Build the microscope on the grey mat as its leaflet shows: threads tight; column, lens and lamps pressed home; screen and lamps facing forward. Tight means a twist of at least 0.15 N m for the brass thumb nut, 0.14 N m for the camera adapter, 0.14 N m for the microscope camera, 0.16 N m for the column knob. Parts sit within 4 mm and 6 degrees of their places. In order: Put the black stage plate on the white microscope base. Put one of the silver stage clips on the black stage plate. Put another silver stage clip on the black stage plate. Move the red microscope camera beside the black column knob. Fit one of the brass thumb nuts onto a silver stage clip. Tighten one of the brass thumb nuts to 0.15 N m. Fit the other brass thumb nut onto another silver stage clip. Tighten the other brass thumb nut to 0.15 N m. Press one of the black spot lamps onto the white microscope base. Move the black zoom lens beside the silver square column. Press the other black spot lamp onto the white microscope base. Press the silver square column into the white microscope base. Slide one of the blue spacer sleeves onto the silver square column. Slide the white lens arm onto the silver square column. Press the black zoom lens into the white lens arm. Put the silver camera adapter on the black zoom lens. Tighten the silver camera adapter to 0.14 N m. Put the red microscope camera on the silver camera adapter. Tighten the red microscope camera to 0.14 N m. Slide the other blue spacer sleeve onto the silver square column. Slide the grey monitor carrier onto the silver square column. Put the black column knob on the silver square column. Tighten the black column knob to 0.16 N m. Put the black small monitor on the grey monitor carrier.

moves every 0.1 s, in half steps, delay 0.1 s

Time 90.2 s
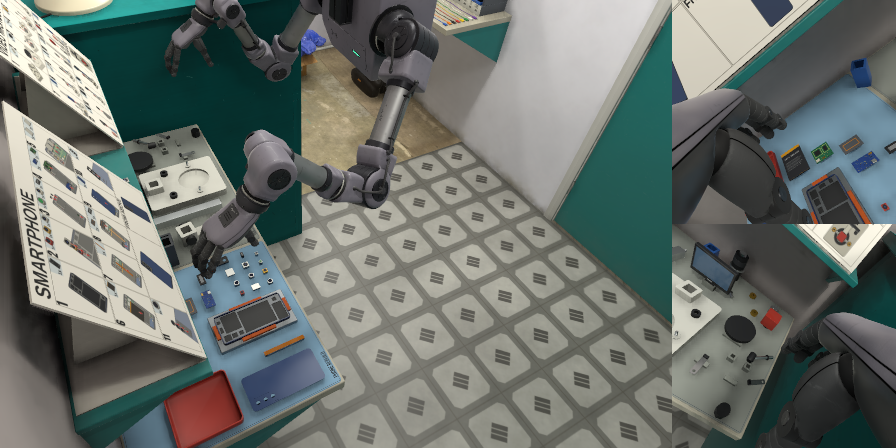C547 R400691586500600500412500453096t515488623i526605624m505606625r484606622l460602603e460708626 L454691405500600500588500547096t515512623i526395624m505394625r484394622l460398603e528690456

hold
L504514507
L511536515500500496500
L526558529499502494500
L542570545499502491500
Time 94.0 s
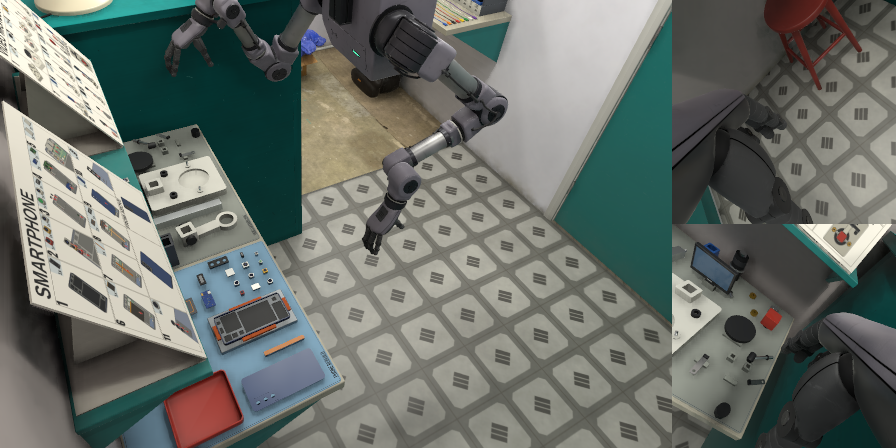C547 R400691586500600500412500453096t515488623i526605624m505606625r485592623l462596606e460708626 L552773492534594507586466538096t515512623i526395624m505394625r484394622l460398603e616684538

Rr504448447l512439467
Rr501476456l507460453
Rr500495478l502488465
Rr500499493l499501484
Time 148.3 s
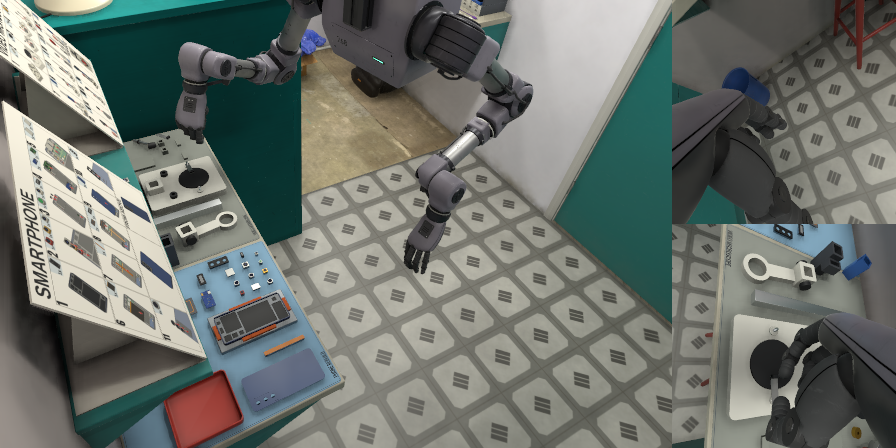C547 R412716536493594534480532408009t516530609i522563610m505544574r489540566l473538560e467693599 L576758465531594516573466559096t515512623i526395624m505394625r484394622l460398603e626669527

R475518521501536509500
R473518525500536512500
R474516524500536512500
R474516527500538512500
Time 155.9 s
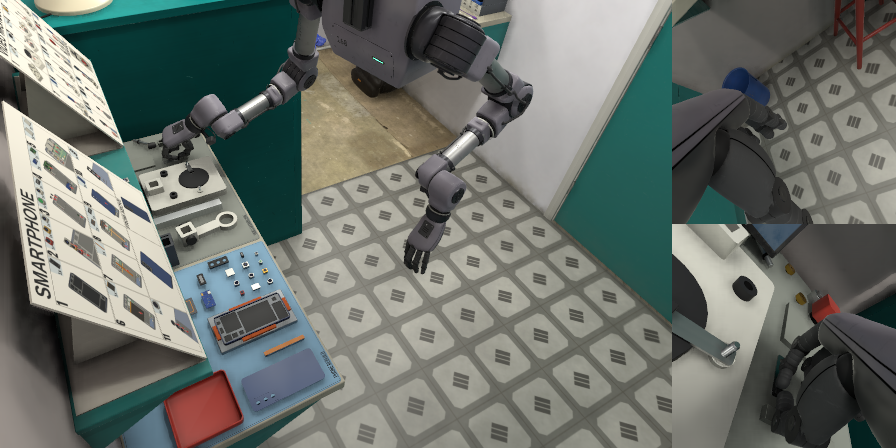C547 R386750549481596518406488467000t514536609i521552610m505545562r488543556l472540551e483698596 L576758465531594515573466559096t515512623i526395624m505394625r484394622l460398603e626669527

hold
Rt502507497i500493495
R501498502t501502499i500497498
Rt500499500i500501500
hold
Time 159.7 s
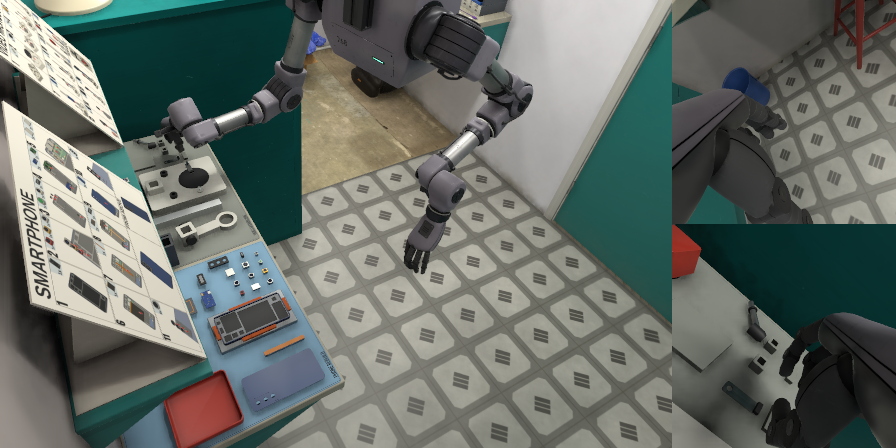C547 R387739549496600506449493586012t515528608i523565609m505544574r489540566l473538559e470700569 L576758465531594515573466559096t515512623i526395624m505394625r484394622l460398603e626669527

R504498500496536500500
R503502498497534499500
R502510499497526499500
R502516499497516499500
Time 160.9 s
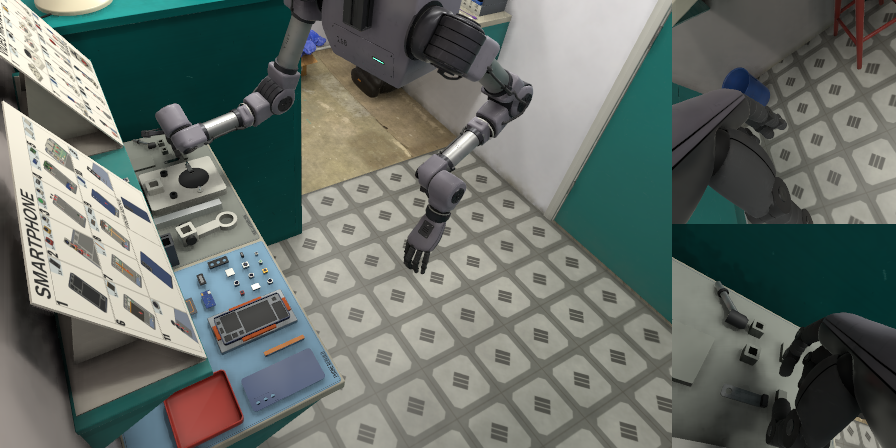C547 R388745549497600504475495597012t515528608i523565609m505544574r489540566l473538559e466699564 L576758465531594515573466559096t515512623i526395624m505394625r484394622l460398603e626669527

R498536501t500502500i500499500
R498528501t500505500i499495500
R500520500500500500500
R500512500i499495500
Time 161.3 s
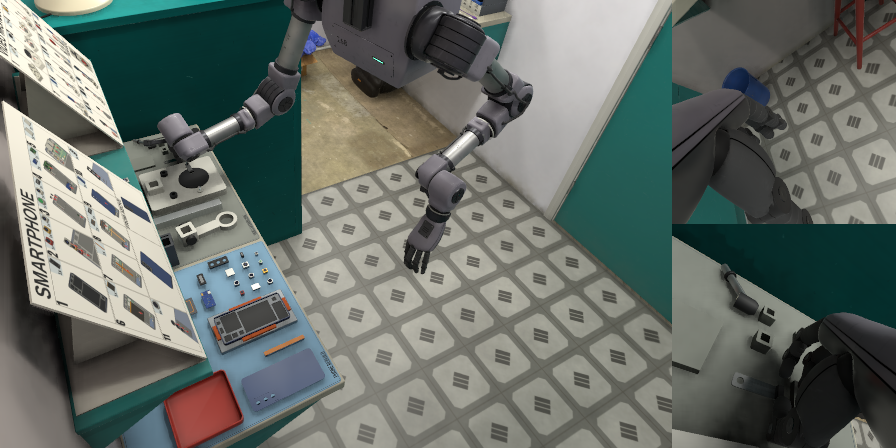C547 R388752549498600504475495597006t515532608i522562609m505544574r489540566l473538559e466699563 L576758465531594515573466559096t515512623i526395624m505394625r484394622l460398603e626669527

R500504500t500502500i499495500
Ri499495500
Rt500502500i499495500
Rt501500499i500499499
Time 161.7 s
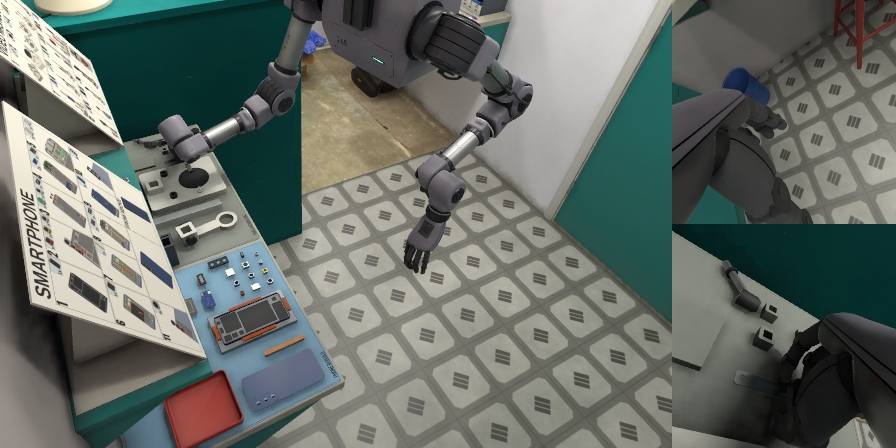C547 R387752549497600504475495597003t515533608i522557610m505544574r489540566l473538559e466699563 L576758465531594515573466559096t515512623i526395624m505394625r484394622l460398603e626669527

Rt501503498i500497497m500500498r500500498l500500498
Rt501507496i499494495m500500497r500500497
Rm500500497l500500497
R500496500t501508497i499493497m500500497r500500497
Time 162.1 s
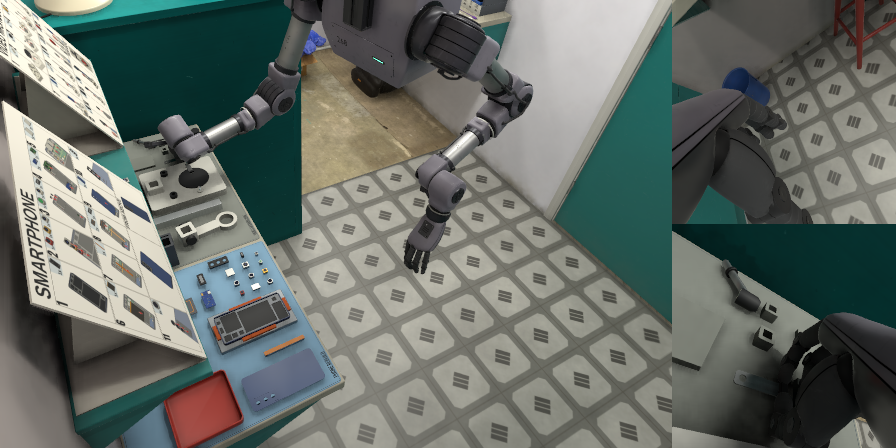C547 R388752549498600504475495597002t515534607i522557609m505544571r489540563l473538557e466699563 L576758465531594515573466559096t515512623i526395624m505394625r484394622l460398603e626669527

R502476499500498500500m500500497r500500497l500500498
R501458497500494500500m500500497l500500498
R501458490499484498500i499492496m500500497r500500497l500500498
R504470484496472498500m500500497l500501498
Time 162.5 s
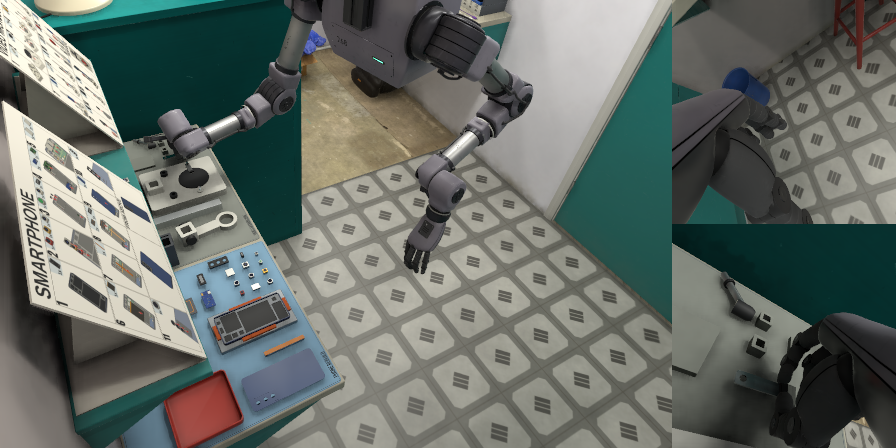C547 R388745548498600504469496595001t515534607i522557609m505544568r489540560l473538555e467699564 L576758465531594516573466559096t515512623i526395624m505394625r484394622l460398603e626669527

R507480480497466499500
R510488481497464499500m500500497r500501498l500501498
R510490481497464499500
R510490481500464500500
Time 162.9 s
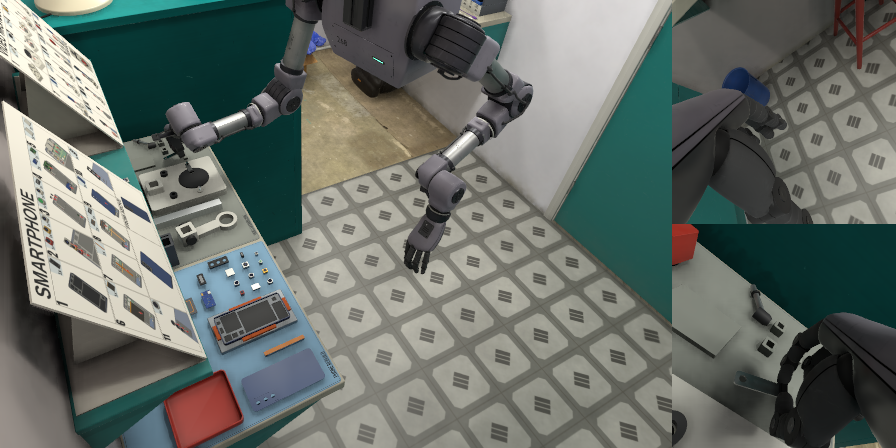C547 R390741544498600501445498583001t515534607i522556609m505544564r488541557l473539552e473701567 L576758465531594515573466559096t515512623i526395624m505394625r484394622l460398603e626669527

R510492481501464502500m500501498r500501499l500501499
R511492480499464503500
R514490480501464502500
R514490480501466502500r500501499l500501499
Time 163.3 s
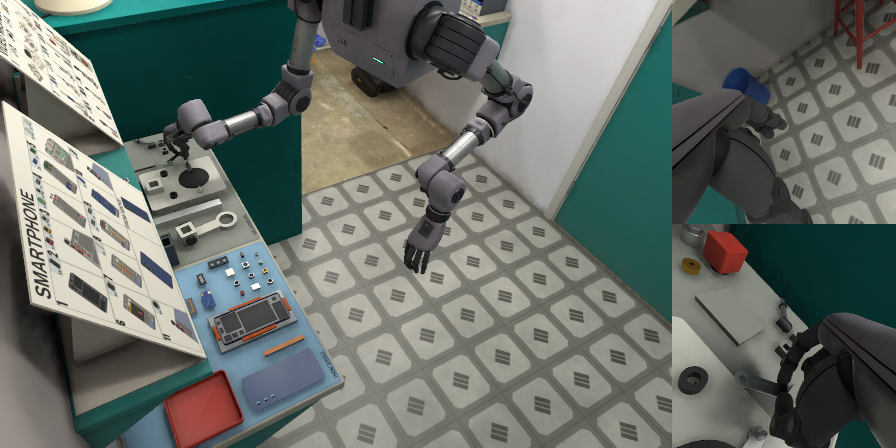C547 R392739539496600501424497565002t515534608i522556609m505545562r488542556l472540552e480702569 L576758465531594516573466559096t515512623i526395624m505394625r484394622l460398603e626669527

R514492476500466500500
R519494473500464500500
R521494472498464501500
R524496470499464498500
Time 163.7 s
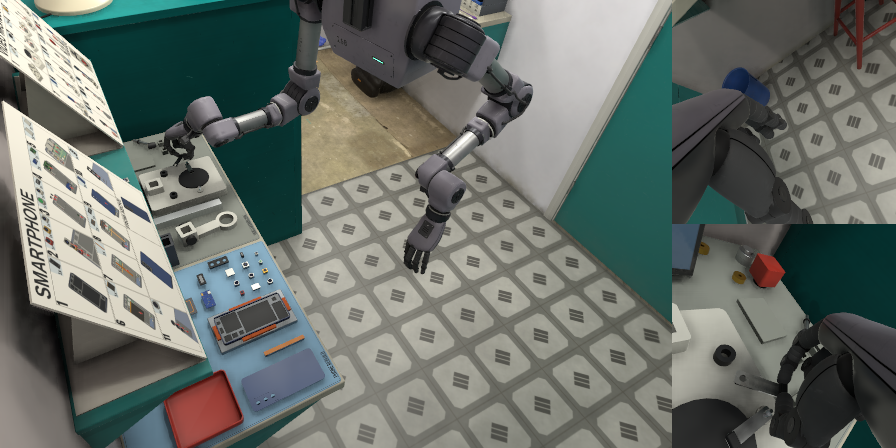C547 R396738534496600500410496542002t515534608i522556609m505545562r488543556l472540551e487703570 L576758465531594515573466559096t515512623i526395624m505394625r484394622l460398603e626669527

R524496465499464498500
R524494465499466498500
R526492464498464497500
R527492466499464498500
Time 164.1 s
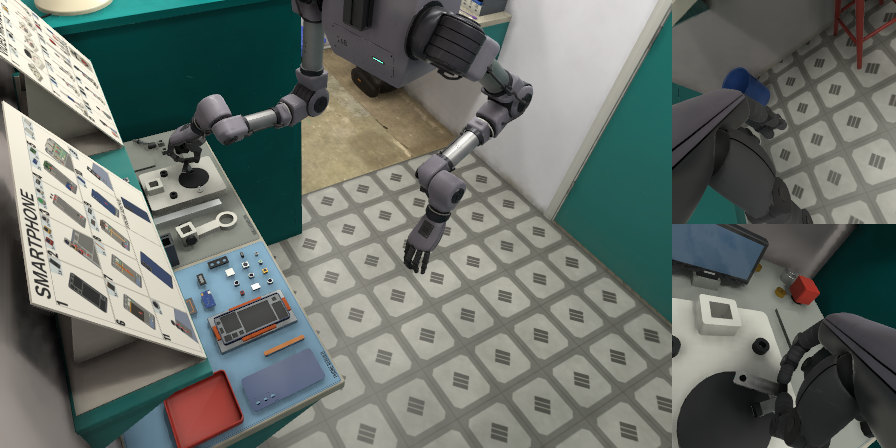C547 R402736526498600499401498516002t515534608i522556609m505545562r488543556l472540551e493703568 L576758465531594515573466559096t515512623i526395624m505394625r484394622l460398603e626669527

R525492467498464501500
R525494467498464501500
R524498465499464503500
R523504468500468504500
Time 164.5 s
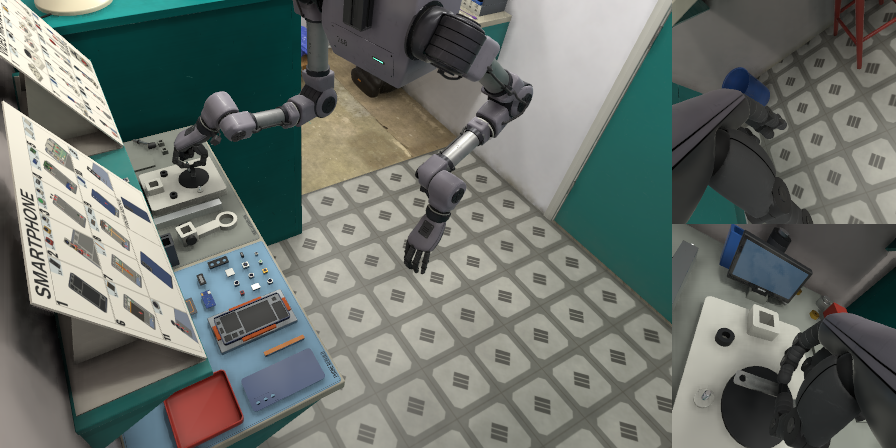C547 R407735519497600499401497488002t515534608i522556609m505545562r488543556l472540551e500703566 L576758465531594515573466559096t515512623i526395624m505394625r484394622l460398603e626669527

R516520479499478503500
R507532492498490501500
R502524499
hold
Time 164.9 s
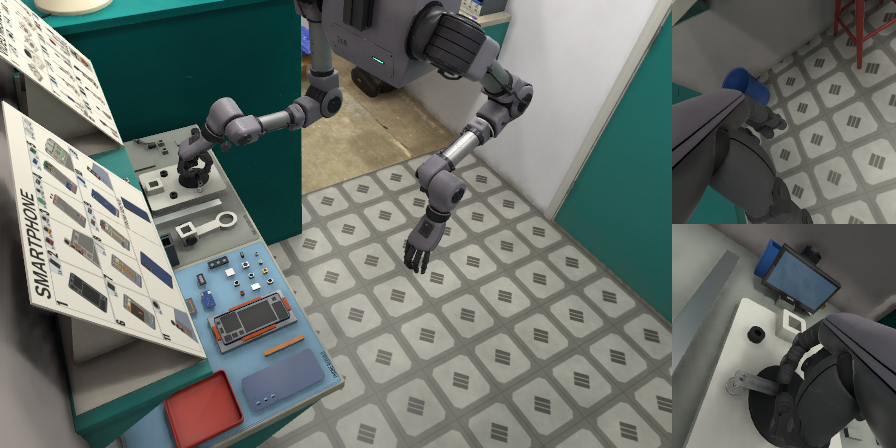C547 R409740516496600498402495478002t515534608i522556609m505545562r488543556l472540551e502703567 L576758466531594516573466559096t515512623i526395624m505394625r484394622l460398603e626669527

hold
hold
R495504499497494499500
R490510499497490499500
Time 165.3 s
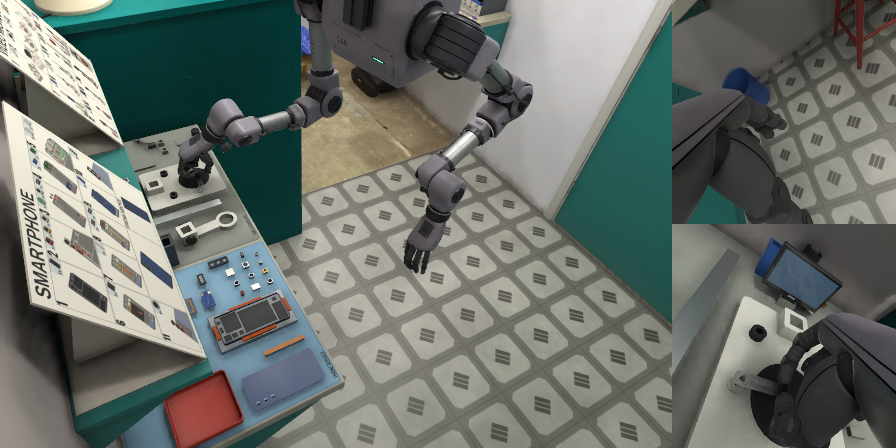C547 R409740515496600497403495477002t515534608i522556609m505545562r488543556l472540551e502703568 L576758465531594515573466559096t515512623i526395624m505394625r484394622l460398603e626669527

R489508502497492499500
R493506500497496499500
hold
hold
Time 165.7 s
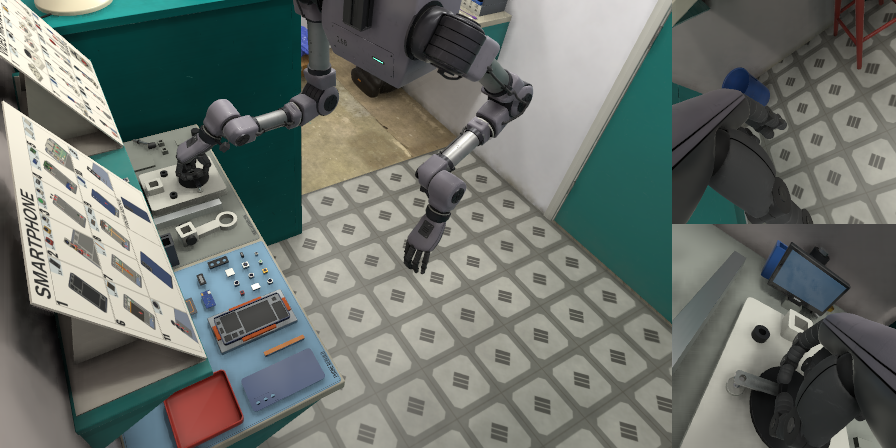C547 R407742515497600495404495473002t515534608i522556609m505545562r488543556l472540551e499703570 L576758465531594515573466559096t515512623i526395624m505394625r484394622l460398603e626669527

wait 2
R500502500
hold
R500502500
hold
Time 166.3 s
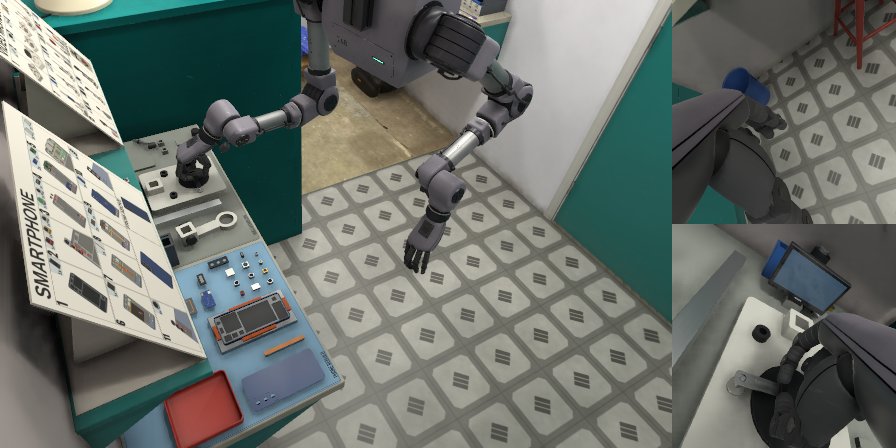C547 R407742515497600495404495473002t515534608i522556609m505545562r488543556l472540551e500703570 L576758465531594515573466559096t515512623i526395624m505394625r484394622l460398603e626669527

R502502499500498500500
R500502500
R500502500
R500502500
R500504500
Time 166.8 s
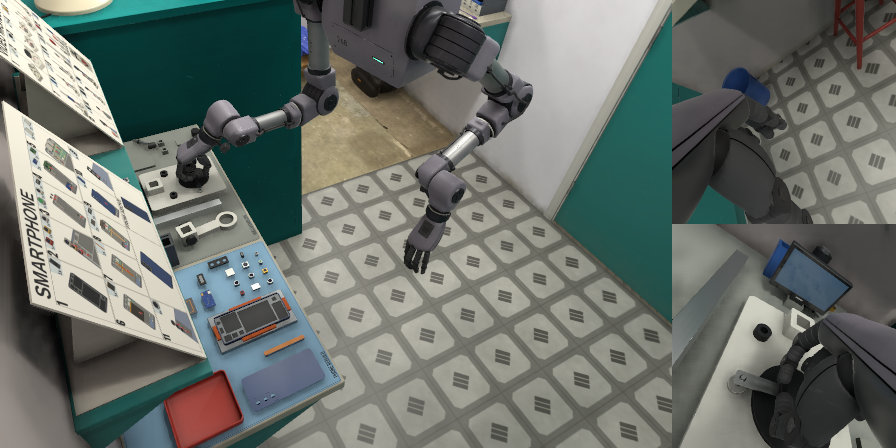C547 R407743515497600495404495472002t515534608i522556609m505545562r488543556l472540551e499703570 L576758465531594515573466559096t515512623i526395624m505394625r484394622l460398603e626669527

R500504500
hold
hold
R500502500
R500506500
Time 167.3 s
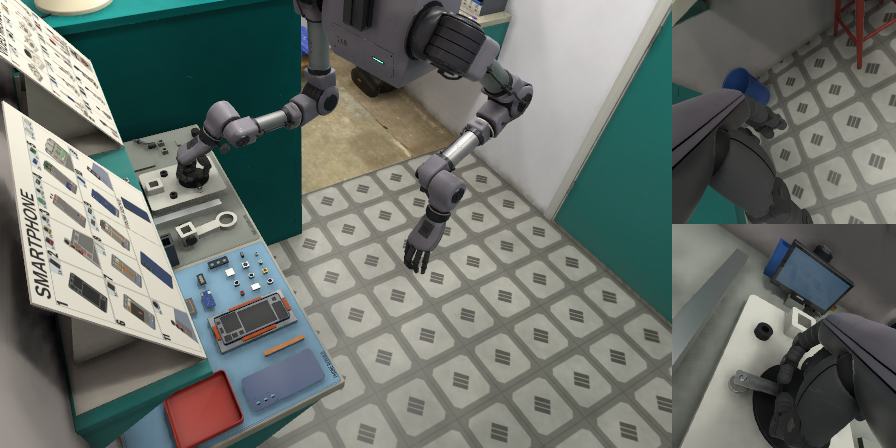C547 R407743515497600495404495472002t515534608i522556609m505545562r488543556l472540551e500703570 L576758465531594515573466559096t515512623i526395624m505394625r484394622l460398603e626669527

R500508500500502500500
R500508500
R500508500
R500504500498500501500
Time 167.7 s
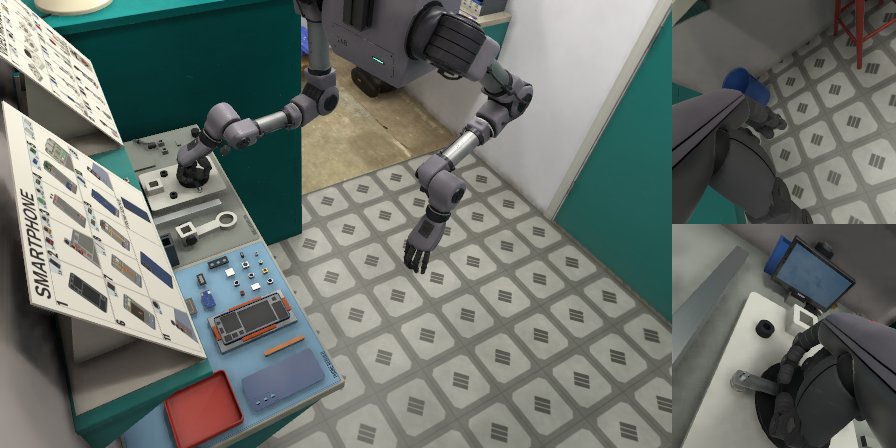C547 R407745515497600495404496473002t515534608i522556609m505545562r488543556l472540551e500703570 L576758465531594515573466559096t515512623i526395624m505394625r484394622l460398603e626669527

R500502500
hold
hold
Rt502505498i500494496
Rt501502500i500498499
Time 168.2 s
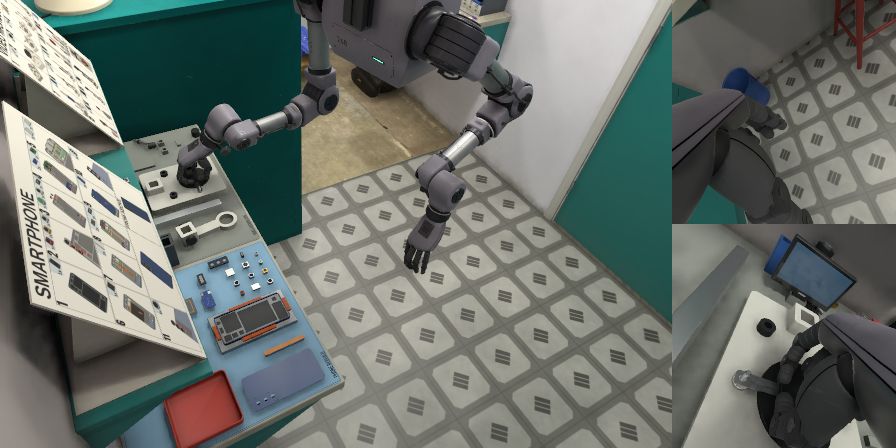C547 R407746515496600495404495473002t515534608i522556609m505545562r488543556l472540551e500703570 L576758465531594515573466559096t515512623i526395624m505394625r484394622l460398603e626669527

Rt500499500i500501500
R502498499
Rt500499500i500501500
R500500500t500499500i500501500
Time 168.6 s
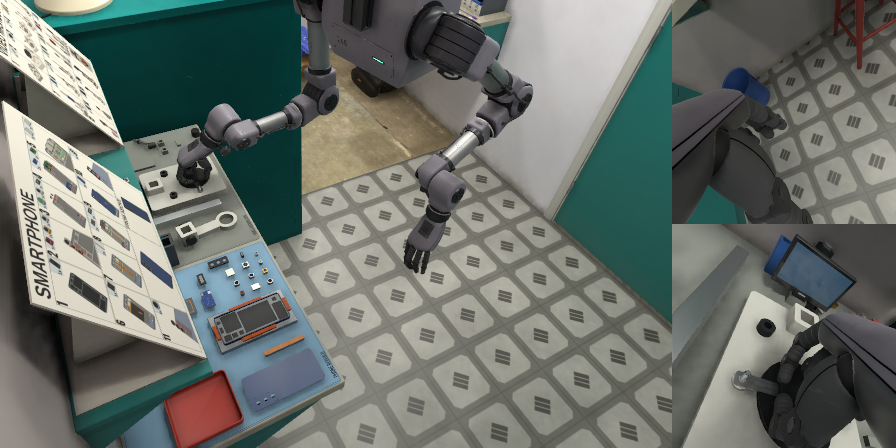C547 R408745515496600495404495473004t515532608i522558610m505545562r488543556l472540551e500703570 L576758465531594515573466559096t515512623i526395624m505394625r484394622l460398603e626669527

Rt500497500i500503500
Rt500494500i501507500m500499503r500499503l500499502
Rm500498507r500498506l501498505
Rt500498500m500499509r500498508l501497505
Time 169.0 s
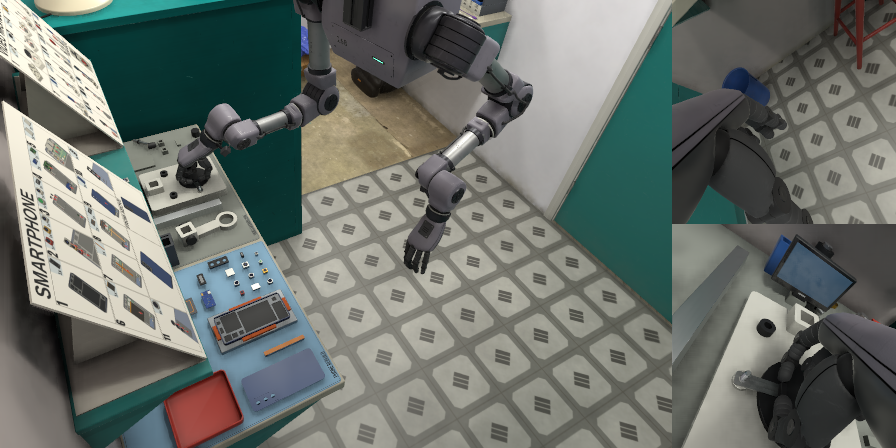C547 R407745515496600495404495473010t515528608i522563610m505544564r488542557l472540552e500703570 L576758465531594515573466559096t515512623i526395624m505394625r484394622l460398603e626669527

Rt501500500m500499507l500498506
Rm500500505r500499504
Rr500500503l500500503
R500498500m500501502r500500502
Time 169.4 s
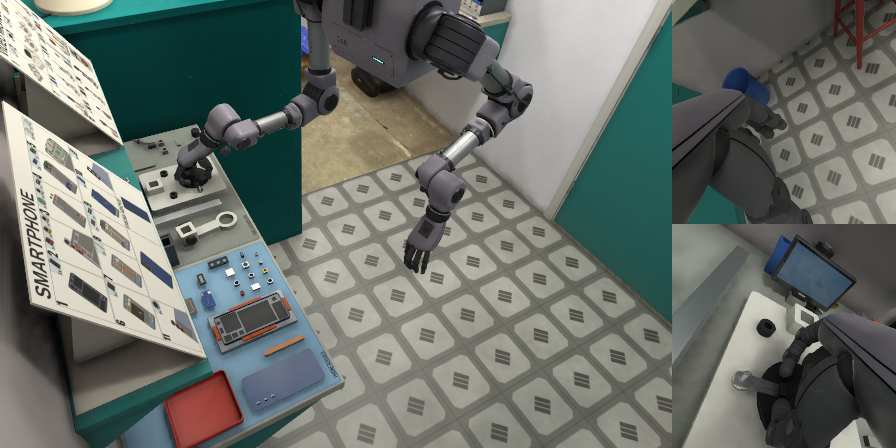C547 R407745515496600495404495473012t516527608i523565610m505543573r489540564l473537558e500703570 L576758465531594515573466559096t515512623i526395624m505394625r484394622l460398603e626669527

R500494500
R500482500
R500472500
R500466500
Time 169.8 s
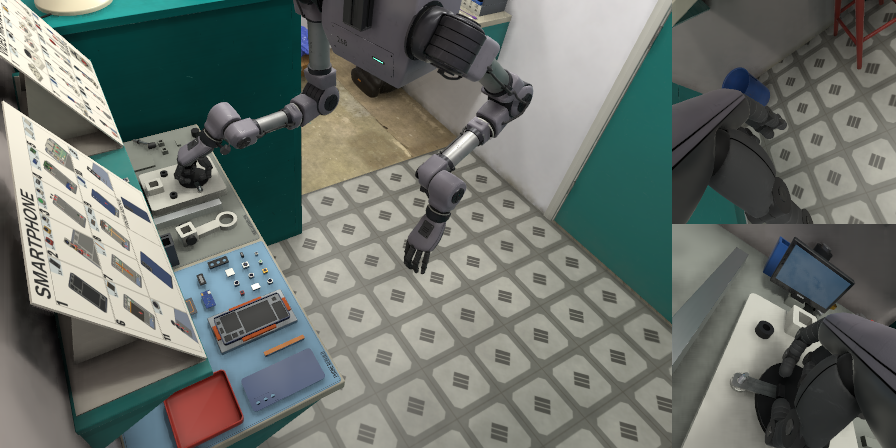C547 R407743515496600494404495473012t516527608i523565610m505544574r489540566l473537559e500703570 L576758465531594515573466559096t515512623i526395624m505394625r484394622l460398603e626669527

R500466500
R500478500
hold
hold
